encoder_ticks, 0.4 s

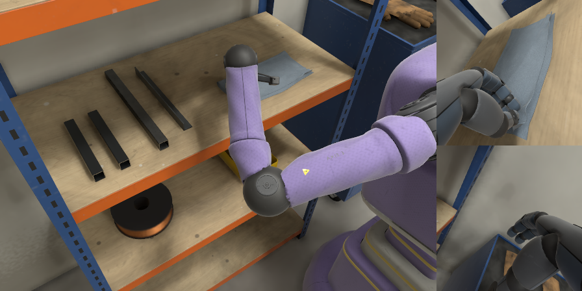R joints 128 24 -78 77 -102 100 -122, 583 -144 1241, 0 1 -100, 99 -14 0, 83, tips 17 -11 104, 26 92 107, 7 92 107. L joints 45 69 -22 112 85 -73 -10, 493 353 962, 1 -1 -100, -77 64 -2, 0, tips 17 -37 103, 26 -48 105, 7 -48 105. Torso joints 276. Camera -102 840 1596, 56 -38 -74, -55 -83 0
3501,2320,1161,2924,884,3191,662,83,17,-11,104,26,92,107,7,92,107,2555,2828,1801,3321,3015,1216,1940,0,17,-37,103,26,-48,105,7,-48,105,276

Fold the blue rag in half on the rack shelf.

3501,2319,1161,2923,883,3191,661,83,17,-11,104,26,92,107,7,92,107,2524,2850,1817,3330,3029,1244,1931,26,17,-18,105,26,-62,107,7,-62,107,276
